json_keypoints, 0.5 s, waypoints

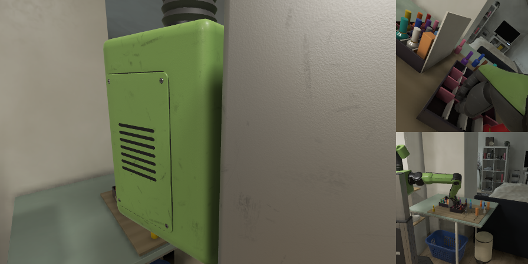R 401 -426 876, 7 -1 -100, 97 -21 7, 0, tips 16 39 124, 24 53 126, 6 53 126, -10 42 59. Base. Camera -127 218 1310, 59 -78 -22, -80 -60 0
{"arm": {"points": [391.7, -425.2, 996.1, 390.9, -424.1, 875.7, 410.4, -428.4, 877.2], "thumb": [15.8, 38.7, 124.5], "index": [24.2, 53.2, 125.6], "middle": [6.1, 53.1, 125.7], "ring": [-9.9, 42.3, 58.9]}, "base": [0.0, 0.0, 0.000]}

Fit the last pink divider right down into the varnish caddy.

{"arm": {"points": [392.5, -424.7, 998.7, 391.7, -423.7, 878.3, 411.2, -428.0, 879.8], "thumb": [16.0, 44.6, 122.7], "index": [23.2, 49.2, 123.7], "middle": [5.9, 49.5, 123.5]}}
